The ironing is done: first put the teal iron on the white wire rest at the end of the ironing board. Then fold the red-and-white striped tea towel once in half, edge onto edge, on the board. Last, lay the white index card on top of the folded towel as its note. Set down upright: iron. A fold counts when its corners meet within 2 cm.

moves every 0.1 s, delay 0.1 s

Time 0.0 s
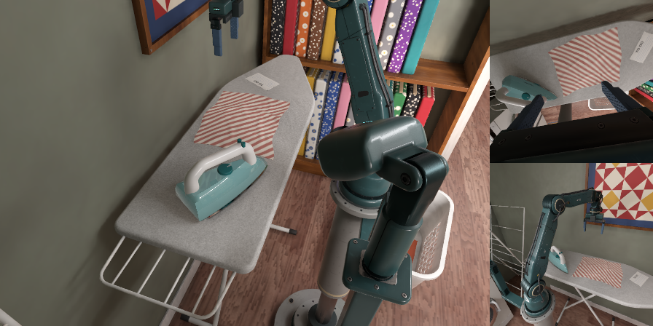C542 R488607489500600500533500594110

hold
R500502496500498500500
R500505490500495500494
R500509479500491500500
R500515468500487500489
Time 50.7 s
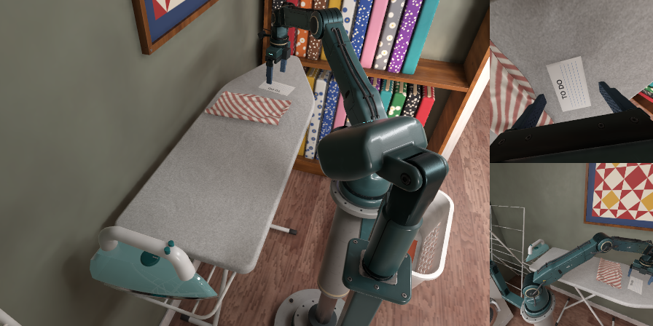C542 R532671563499600501551500586100

hold
R500500500
hold
hold
R499508499500501500496
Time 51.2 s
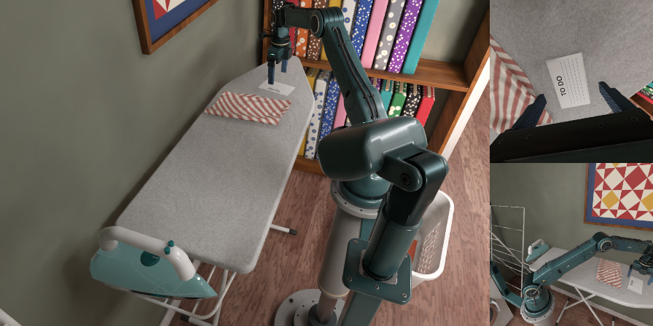C542 R532671563500600500550500587100

R499517499
R499523498
R499523498500500500496
R499519499
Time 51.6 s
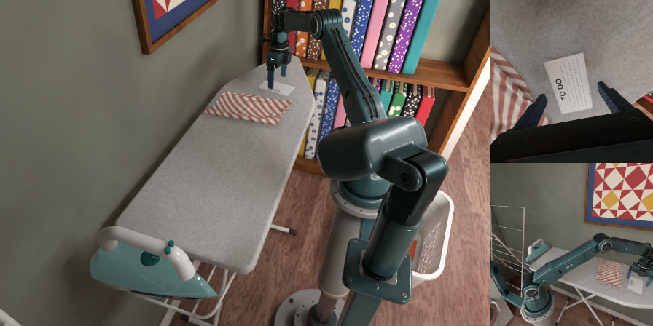C542 R532678562500600500551500586092

R499512500500500500496
R500506500
hold
R500503500500500500500
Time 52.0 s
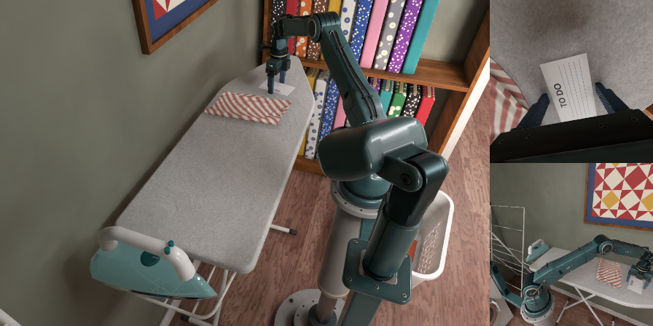C542 R531682562500600500551500586087

R500503500500500500496
hold
R500503500500500500496
hold
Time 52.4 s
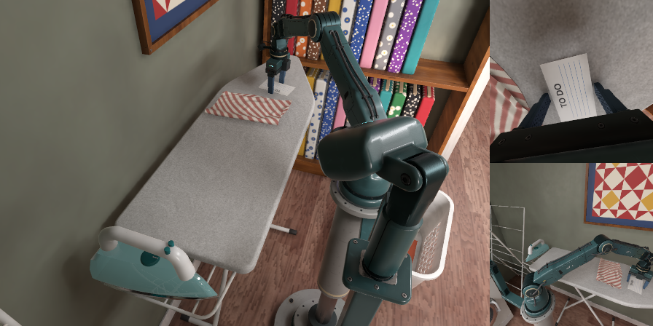C542 R531682562500600500551500586079

R500503500500500500496
hold
R501503500500500500496
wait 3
R501495500
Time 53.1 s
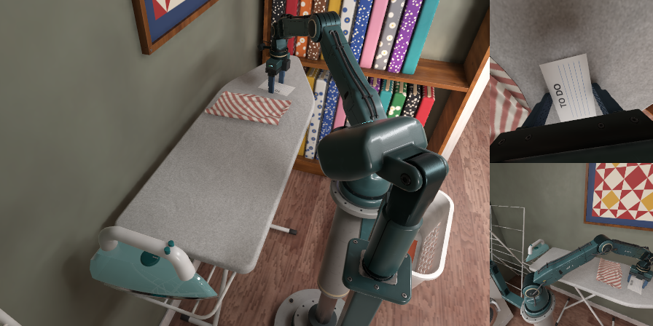C542 R531682562500600500551500586075

R500487499
R498476497
R493473492500499500500
R484480480500495500500
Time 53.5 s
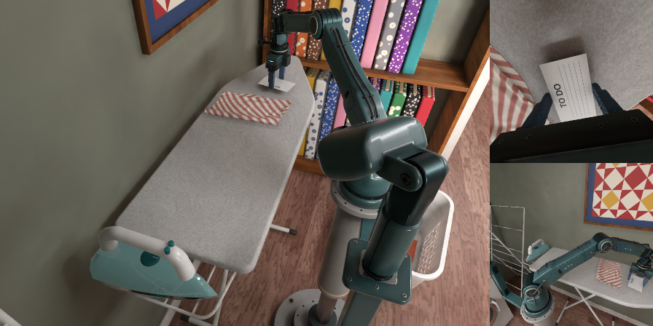C542 R530674561500600500551500586075

R474489467500492500500
R469496459500491500500
R467498458500491500500
R466499457499490500500
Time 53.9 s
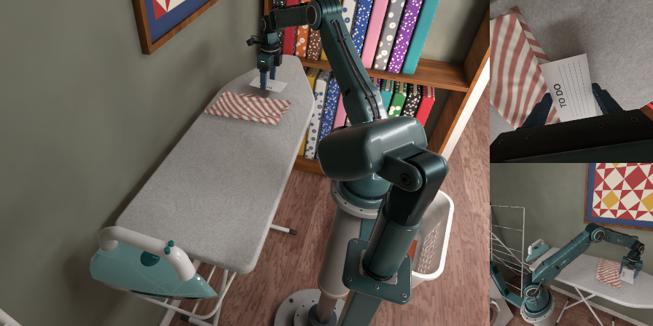C542 R518671545500600500540500592075

R467500458499490500500
R471504462500491500500
R476509468500493500500
R485516481
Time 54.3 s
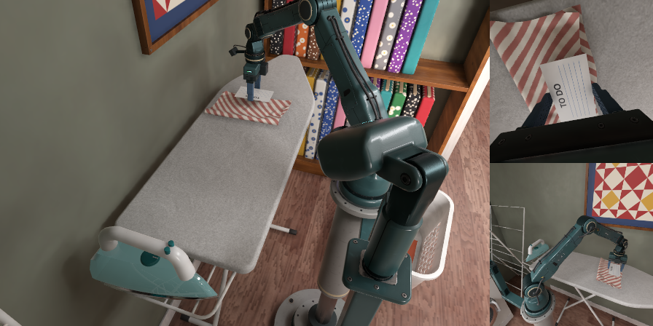C542 R506673530500600500528500596075

R494520493
R499519499
R501512500
R501506501
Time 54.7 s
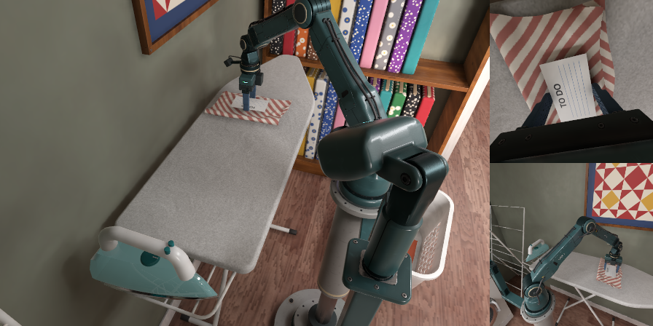C542 R505680528500600500527500596075

hold
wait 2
R500500500500500500517
hold
hold
